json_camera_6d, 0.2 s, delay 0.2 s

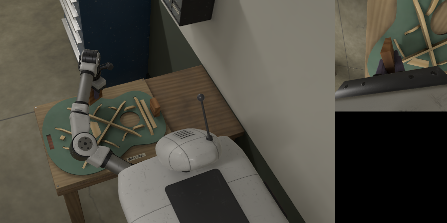R -321 -74 1723, -8 61 79, 77 54 -35, 15. Base. Camera 1404, 7 -62 -78
{"arm": {"position": [-0.321, -0.074, 1.723], "rotation": [0.636, -0.576, 0.514, 0.768, 0.539, -0.346], "gripper": 0.015}, "base": [0.000, 0.000, 0.000]}

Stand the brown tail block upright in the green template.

{"arm": {"position": [-0.365, -0.032, 1.686], "rotation": [0.387, -0.708, 0.590, 0.920, 0.344, -0.191], "gripper": 0.000}, "base": [0.000, 0.000, 0.000]}
